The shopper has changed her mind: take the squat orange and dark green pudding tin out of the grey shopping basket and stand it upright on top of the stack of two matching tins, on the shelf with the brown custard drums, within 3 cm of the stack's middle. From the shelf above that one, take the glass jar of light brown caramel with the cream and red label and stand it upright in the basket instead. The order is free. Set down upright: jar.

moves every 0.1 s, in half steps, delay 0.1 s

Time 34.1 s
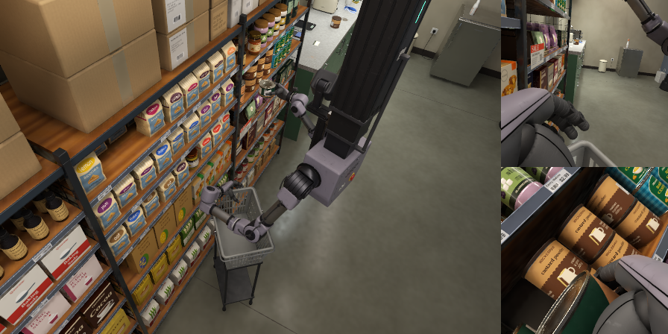C547 R549792682401499487487499599092t516493624i525600625m505599625r483612619l459607599e645844616 L518876545570571501488514402083t515502624i525405626m505405626r485404622l462407608e538851470

R451402488
R439414486502500501500
R423444485
R404470483
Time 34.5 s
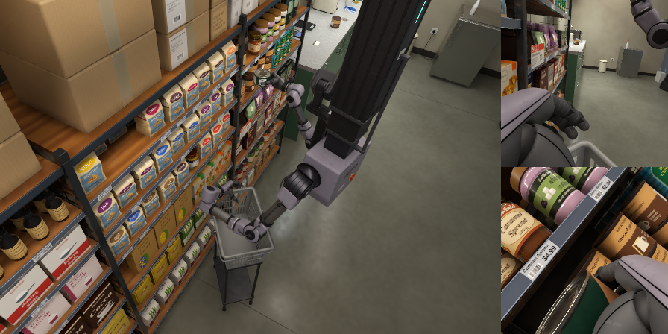C547 R537771679401498487487498599092t516493624i525600625m505599625r483612619l459607599e617835617 L518876545570571501488514402083t515502624i525405626m505405626r485404622l462407608e537851470

R396490485
R399496486
R412500486500500500500
R432500490
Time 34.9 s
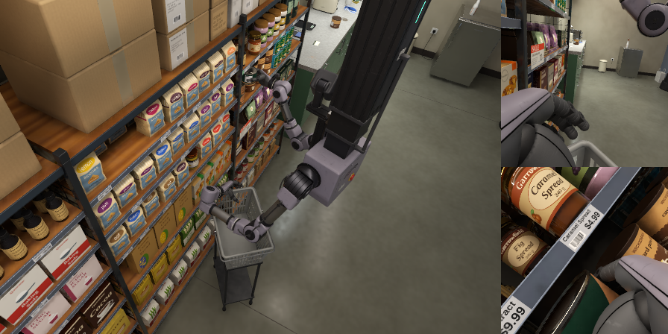C547 R517769676401498486486498599092t517493624i525600625m505599625r483612619l459607599e600830610 L518876545570571501488514402083t515502624i525405626m505405626r485404622l462407608e537851470

R451504495
R466508495
R482516496
R494522500
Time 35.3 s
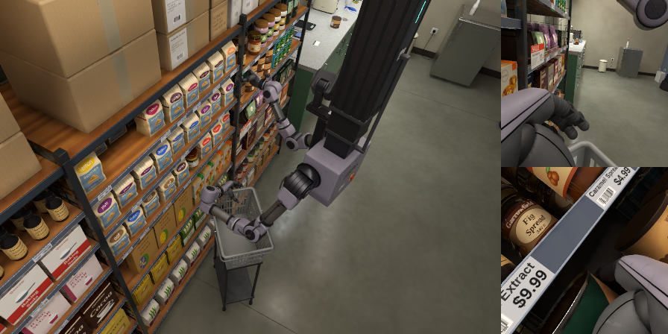C547 R505770674401498486486498599092t517493624i525600625m505599625r483612619l459607599e593826605 L518876545570571501488514402083t515502624i525405626m505405626r485404622l462407608e537851470

hold
R500504500
hold
hold
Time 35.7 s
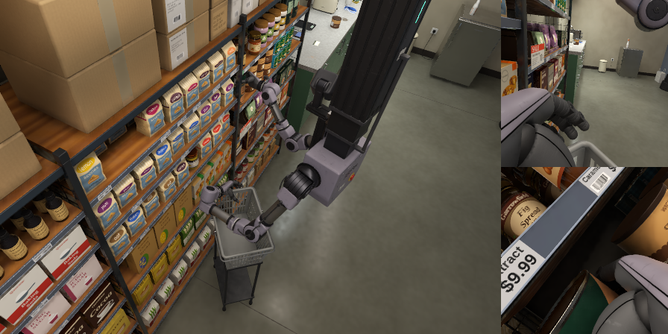C547 R505772674401498486486498599092t518493624i525600625m505599625r483612619l459607599e593826604 L518876545570571501488514402083t515502624i525405626m505405626r485404622l462407608e537851470

Rt500512502i499493501m500494500
Rt499500500i500499500m500499500
Rt500499500i500501500m500501500r500501500l500501500
Rr500501499l500501499
Rt500500501m500501500r500502499l500501499
Ri500500501m500501500r500502498l500501499
Rt499497499i500504500m500505500r499505497l499506495
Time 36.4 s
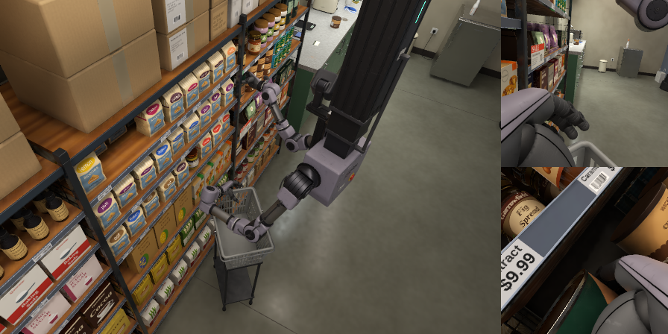C547 R505773674401498486486498599096t518489623i526602624m505601625r483613618l459607600e593827604 L518876545570571501488514402083t515502624i525405626m505405626r485404622l462407608e537851470

Rt498495498i501505499m500508499r499507495l497512489
Rt497494497i501505498l498510491
Rt498497499i500503499r500502498l499506494
R506500502t499501500i500501500m500501500r500499500l500501499
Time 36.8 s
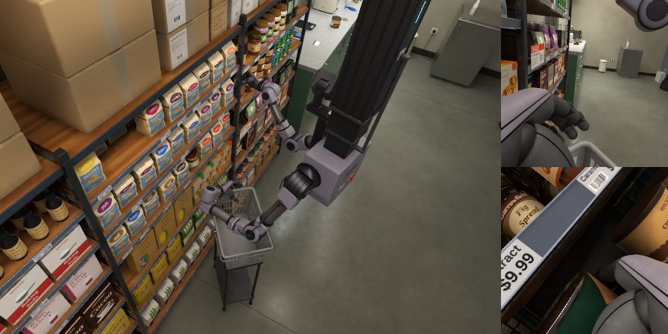C547 R505773674401498486486498599096t516484621i526609623m505608624r482621613l458614594e593827604 L518876545570571501488514402083t515502624i525405626m505405626r485404622l462407608e537851470

R518500504i500498501r500498501l500499500
R536500506r500498502
R552500509r500497502l500499500
R568500510r500497502
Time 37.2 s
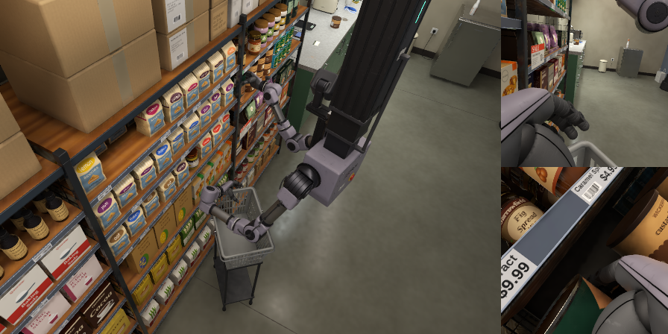C547 R509773675401498487487498599096t516485622i526608623m505609624r483619614l458612596e596828605 L518876545570571501488514402083t515502624i525405626m505405626r485404622l462407608e537851470

R584502513r500497502l500500499
R591496513501502498500r500497502l500500499
R588484514499510491500t499500500r500497502
R572470513496518486500r500497502l500500499
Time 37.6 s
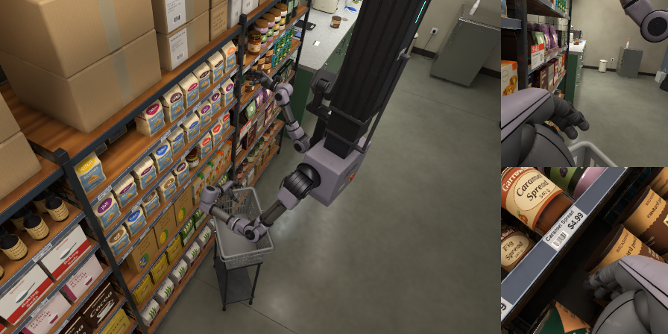C547 R529772678401500489489498599096t516486622i526608624m505609624r483615617l459608599e611835613 L518876545570571501488514402083t515502624i525405626m505405626r485404622l462407608e537851470

R553460513495524482500r500497502
R536452512496528480500r500497502l500501500
R528444511494530479500r500497502l500501499
R522442511494530479500r500497502l500499500
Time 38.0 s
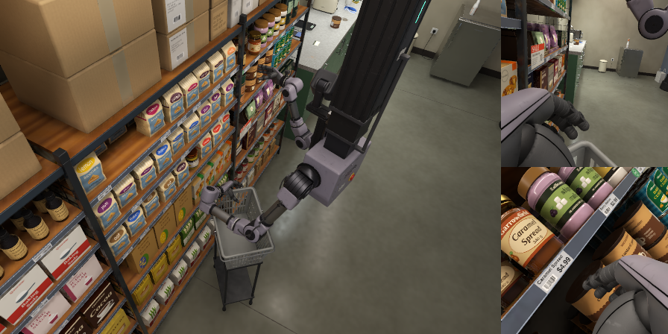C547 R539765681401511504504501600096t515486622i526608624m505609624r483612619l459606601e608830616 L518876545570571501488514402083t515502624i525405626m505405626r485404622l462407608e537851470

R517438512494530479500l501498501
R511434510492530479500l501498502
R508432509492530479500
R506432508492528479500
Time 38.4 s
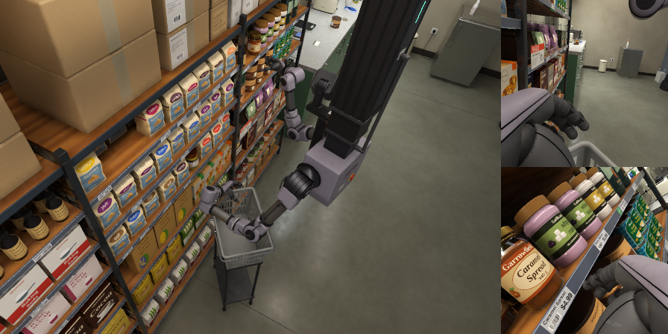C547 R544753684407526525527504596096t515486622i526608624m505609624r484609621l460605601e594815617 L518876545570571501488514402083t515502624i525405626m505405626r485404622l462407608e537851470

R504430508490528478500
R503430505491528476500
R501432504491528476500
R496434505492528479500
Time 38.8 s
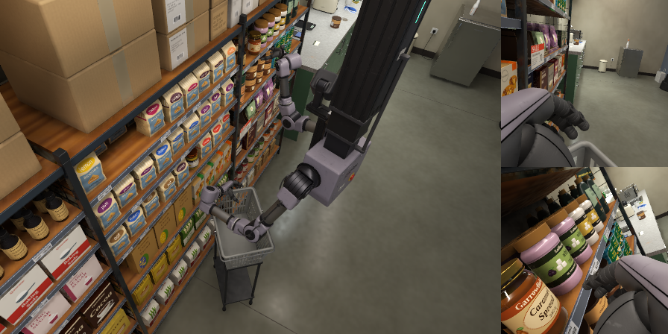C547 R545739686419543540547504588096t515486622i526608624m505609624r484609621l460604602e583794616 L518876545570571501488514402083t515502624i525405626m505405626r485404622l462407608e537851470

R491438508492526479500
R483452513495520484500
R474476523499510491500
R474496523
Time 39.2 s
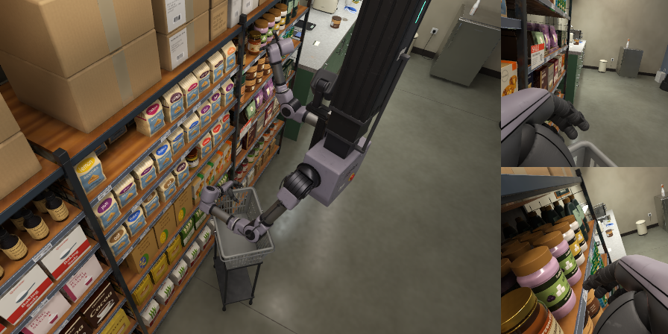C547 R544726690436557552563501578096t515486622i526608624m505609624r484609621l460604602e579771614 L518876545570571501488514402083t515502624i525405626m505405626r485404622l462407608e537851470

R486500512
hold
hold
hold
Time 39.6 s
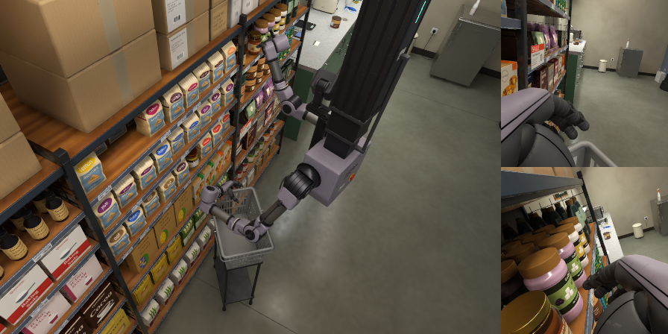C547 R541726692437557552563500577096t515486622i526608624m505609624r484609621l460604602e579770615 L518876545570571501488514402083t515502624i525405626m505405626r485404622l462407608e537851470

R489502507500502500500t500503501i500496501m500497501r500496501l501496502
R479504514500504500500t500504502i499495502m500495501r501494501l501495503
R470506520500506500500
R467508523500506500500m500496501r500495500l500499501
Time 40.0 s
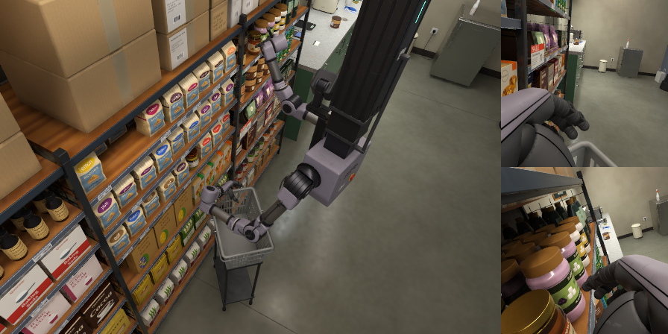C547 R539727693437557553565500576096t515488623i526605625m505606625r484605621l461601604e579768614 L518876545570571501488514402083t515502624i525405626m505405626r485404622l462407608e537851470

R467508525500504500500t500503501i500496500m500495500r500496500l500499501
R469508524i500496500l500498501
R472506522t500503501m500497500
R475504519t500503501i500499500
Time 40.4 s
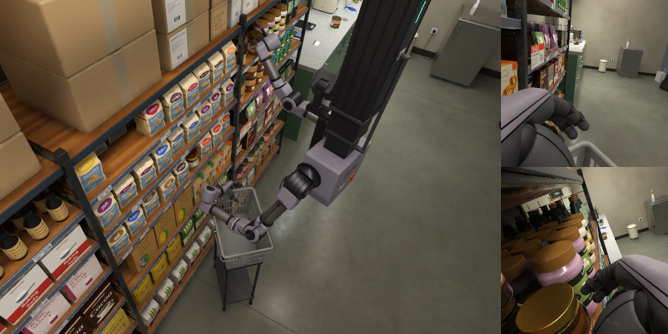C547 R531729699439558555567500574094t515491624i525599625m505600625r484600622l461598605e579762614 L518876545570571501488514402083t515502624i525405626m505405626r485404622l462407608e537851470

R478502516t500508502i500497501m500497501
R481504513t500502500i500501500m500499500
R489502507t500502500i500499500m500499500
R497500503t500504501i500497501m500499500
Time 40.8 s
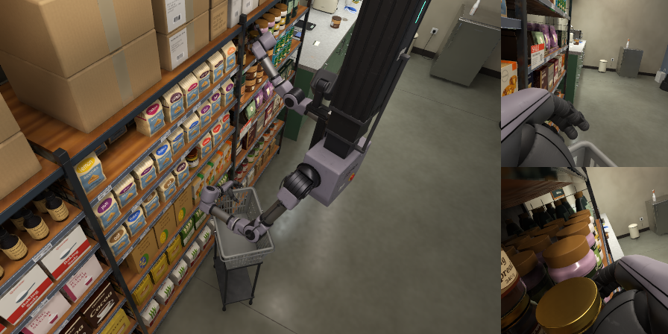C547 R526730702439558555567500574087t515497625i525598626m505598626r484600622l461598606e580757613 L518876545570571501488514402083t515502624i525405626m505405626r485404622l462407608e537851470

Rt500498499i500501500m500501500
hold
Rt501502499i500500499m500493500
Rt502513500i499487502m500487500
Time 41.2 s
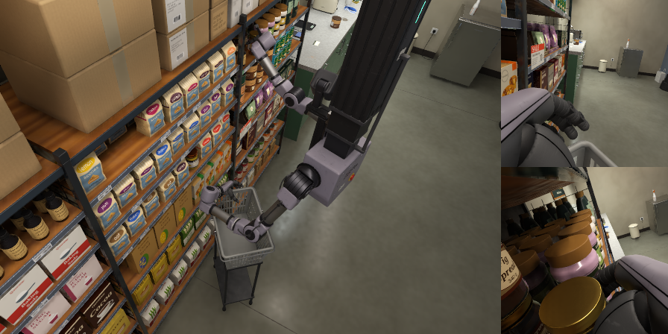C547 R526729703439557555567500574088t515496625i525599626m505599625r484600622l461598606e580757614 L518876545570571501488514402083t515502624i525405626m505405626r485404622l462407608e537851470

Rt504528502i499487502m500491502
Rt503526501i499487501m500493502
Rt503525499i499487500m500494502
Rt503525498m500491501
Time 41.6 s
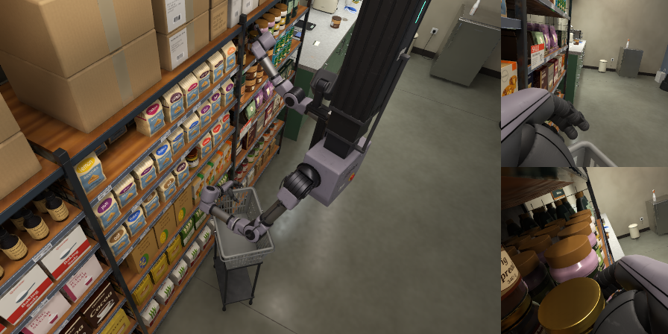C547 R526729703439557555567500574065t518511627i524591627m505591627r484600622l461598606e580757614 L518876545570571501488514402083t515502624i525405626m505405626r485404622l462407608e537851470

Ri499487501
hold
hold
Rt502523498
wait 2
R503492499
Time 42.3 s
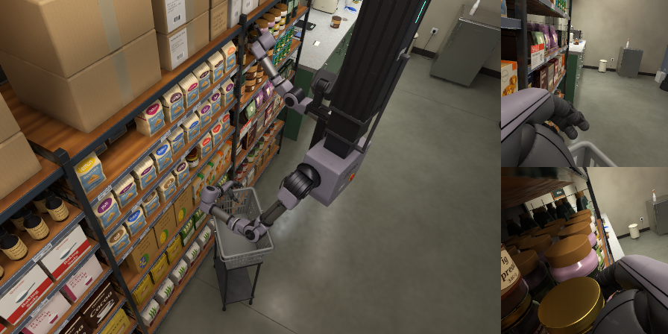C547 R526729703439558555567500574064t518512627i524591627m505591628r484600622l461598606e580757613 L518876545570571501488514402083t515502624i525405626m505405626r485404622l462407608e537851470

R508484494
R523480482
R536482468501502503500
R554488452
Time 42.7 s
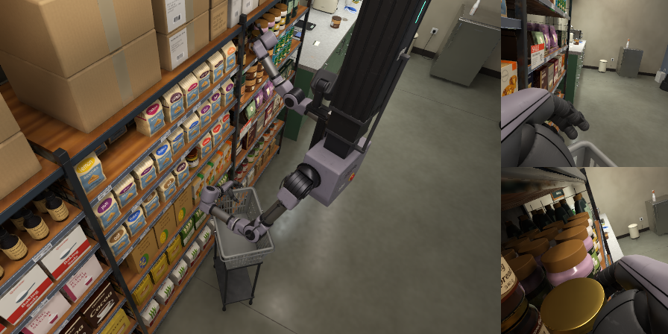C547 R531727699439557555567501574064t517512627i524591627m505591628r484600622l461598606e579761613 L518876545570571501488514402083t515502624i525405626m505405626r485404622l462407608e537851470

R565492441500500500500
R567504436500494500500
R559522435498488499500
R539548439498478499500
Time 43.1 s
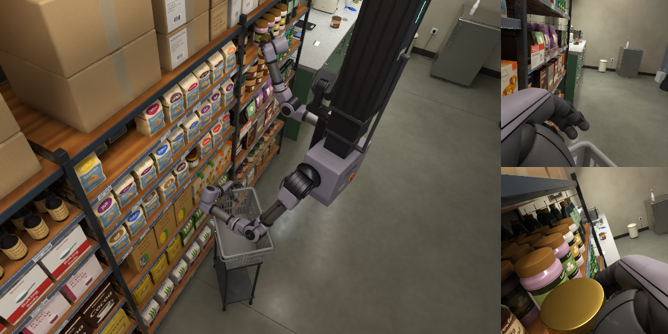C547 R544728685437557552564501577064t517512627i524591627m505591628r484600622l461598606e577775612 L518876545570571501488514402083t515502624i525405626m505405626r485404622l462407608e537851470

R519568447501468498500
R504578455501464498500
R497582457500462500500
R492582461498462499500
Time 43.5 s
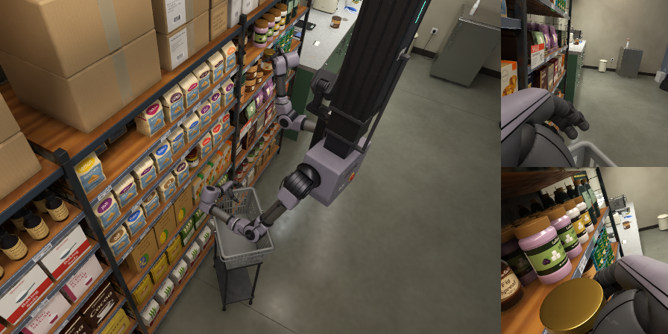C547 R546745674425557535543500590064t517512627i524591627m505591628r484600622l461598606e578795609 L518876545570571501488514402083t515502624i525405626m505405626r485404622l462407608e537851470

R491584463498462499500
R492582461500462500500
R490586459501462498500
R488586458501462498500
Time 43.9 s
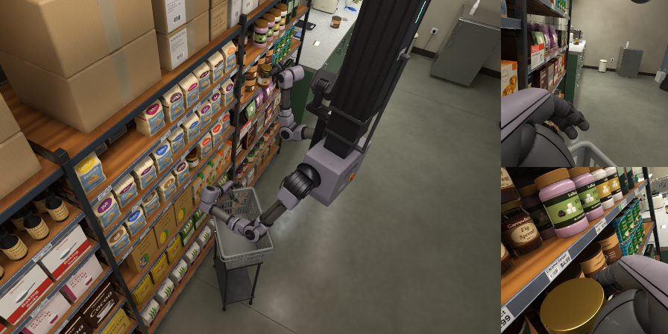C547 R543764665419557513516500599064t517512627i524591627m505591628r484600622l461598606e584813605 L518876545570571501488514402083t515502624i525405626m505405626r485404622l462407608e537851470

R488584458500462500500
R491586457500462500500
R492586453500462500500
R493586451498462499500
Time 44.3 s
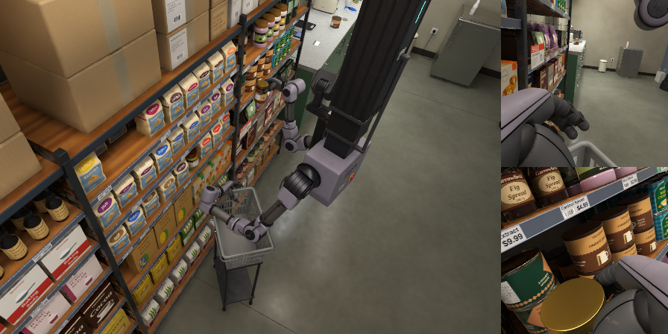C547 R541783654419557490487500599064t517512627i524591627m505591628r484600622l461598606e594830601 L518876545570571501488514402083t515502624i525405626m505405626r485404622l462407608e537851470

R495586452498462499500
R497586451500462500500
R498584447500462500500
R503586446500462500500
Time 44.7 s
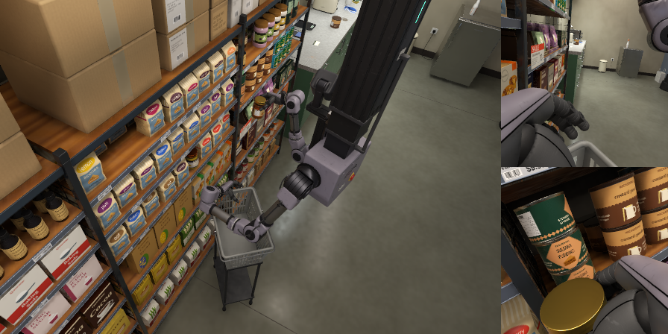C547 R540802642425558467460500592064t517512627i524591627m505591628r484600622l461598606e608844595 L518876545570571501488514402083t515502624i525405626m505405626r485404622l462407608e537851470

R507584446500462500500
R510584444498462499500
R514584444498462499500
R519586441498462499500
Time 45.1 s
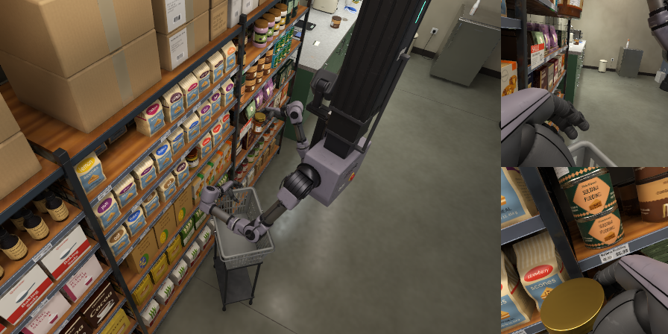C547 R543820628437558448436500577064t517512627i524591627m505591628r484600622l461598606e625853591 L518876545570571501488514402083t515502624i525405626m505405626r485404622l462407608e537851470

R525584443500462500500
R529580444500464500500
R533580444498464499500
R535578444498464499500
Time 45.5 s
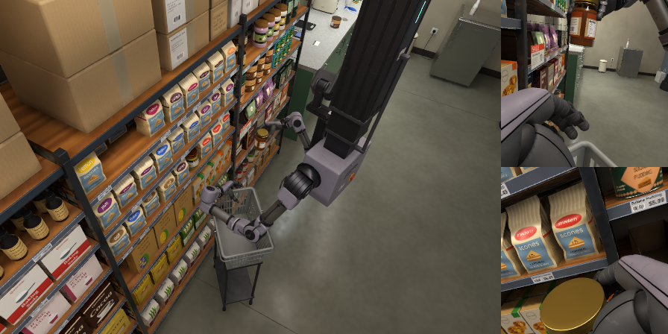C547 R550838614454558432418501557064t517512627i524591627m505591628r484600622l461598606e641858586 L518876545570571501488514402083t515502624i525405626m505405626r485404622l462407608e537851470

R537572451500468500500
R535562459500472500500
R529548469500478500500
R516524484
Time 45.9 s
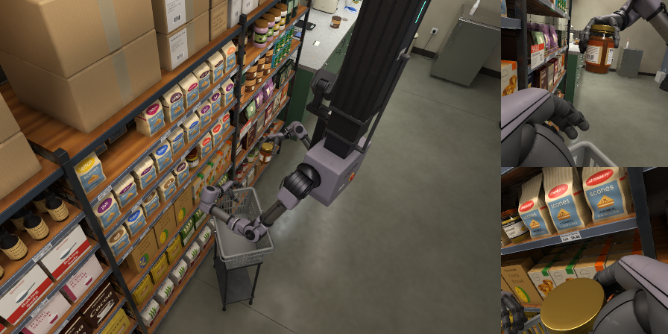C547 R558852604469558424408500538064t517512627i524591627m505591628r484600622l461598606e651859583 L518876545570571501488514402083t515502624i525405626m505405626r485404622l462407608e537851470

hold
R499498502
hold
B500501501
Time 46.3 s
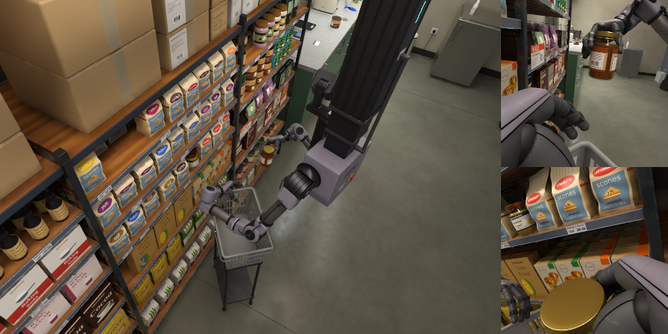C547 R558853604470558424407500537064t517512627i524591627m505591628r484600622l461598606e652859582 L518876545570571501488514402083t515502624i525405626m505405626r485404622l462407608e537851470

B500507507
R497498501500498500500 B501517519
B502530533
B503541545
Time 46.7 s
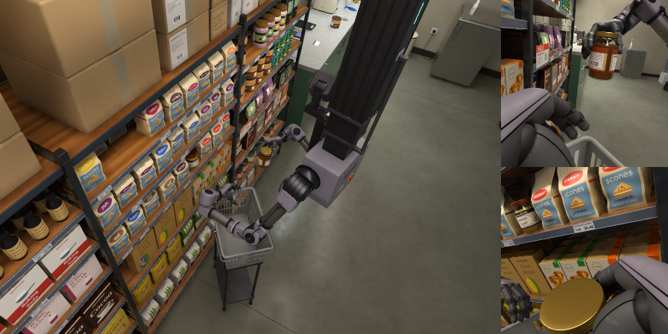C547 R549853596475558422405501532064t517512627i524591627m505591628r484600622l461598606e644859580 L512876536570571505493514401083t515502624i525405626m505405626r485404622l462407608e535851461

B503551555
B502558563
B501562568
B501566572
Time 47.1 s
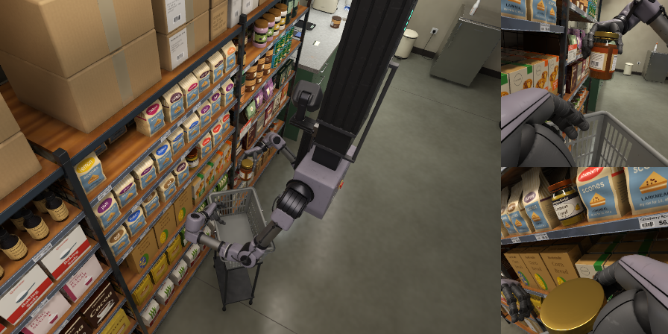C547 R520853564489558419401501514064t517512627i524591627m505591628r484600622l461598606e616859565 L494876497568571518511514402083t515502624i525405626m505405626r485404622l462407608e531851429

R501498498 B502565571
B502562569
B502555561
B502549554
